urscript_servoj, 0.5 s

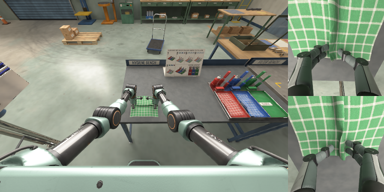R joints 43 -13 31 -9 -74 12, 599 -98 17, 1 1 -100, 100 -2 1, 29, tips 0 -14 146, 12 31 146, -12 33 147. L joints 46 -13 25 -9 -72 12, 601 90 17, 0 -1 -100, -100 1 0, 25, tips 0 13 146, 12 -25 147, -12 -33 147. Torso joints 860. Base. Head 0 52. Camera 127 0 775, 61 0 -79, 0 -100 0
servoj([0.7533, -0.2282, 0.5391, -0.1645, -1.2968, 0.2162]) # right
rq_move(197) # right
set_thumb([0.000, -0.014, 0.146]) # right
set_index([0.012, 0.031, 0.146]) # right
set_middle([-0.012, 0.033, 0.147]) # right
servoj([0.8072, -0.2353, 0.4388, -0.1587, -1.2571, 0.2063]) # left
rq_move(205) # left
set_thumb([0.000, 0.013, 0.146]) # left
set_index([0.012, -0.025, 0.147]) # left
set_middle([-0.012, -0.033, 0.147]) # left
set_torso([0.860])
set_base([0.000, 0.000, 0.0000])
set_head([-0.0009, 0.9082])

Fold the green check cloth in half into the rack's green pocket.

servoj([0.7726, -0.2251, 0.4937, -0.1559, -1.2799, 0.2181]) # right
rq_move(237) # right
set_thumb([0.000, -0.004, 0.146]) # right
set_middle([-0.012, 0.032, 0.147]) # right
servoj([0.8276, -0.2323, 0.3921, -0.1534, -1.2330, 0.2100]) # left
rq_move(225) # left
set_thumb([0.000, 0.003, 0.145]) # left
set_index([0.012, -0.024, 0.146]) # left
set_base([0.000, 0.000, 0.0002])
set_head([-0.0009, 0.9104])
